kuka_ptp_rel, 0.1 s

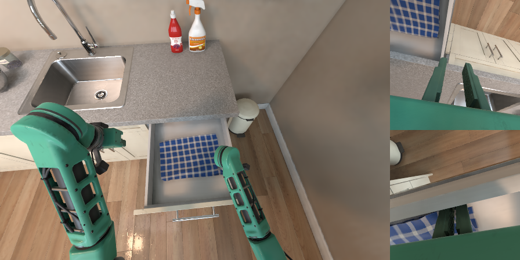R joints -13 -13 26 84 125 123 61, 401 -191 9, -1 -21 -98, -100 4 0, 6. L joints 1 -11 56 88 105 165 104, 472 242 299, 26 0 -97, 1 100 0, 30. Torso joints 396. Base. Head -6 63. Camera 263 -6 768, 45 -4 -89, -10 -100 0

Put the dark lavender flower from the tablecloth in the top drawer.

R: PTP_REL {A1 0.01, A2 -0.13, A3 0.34, A4 0.20, A5 -0.38, A6 0.61, A7 -0.46}
R: GRIP(3.6)
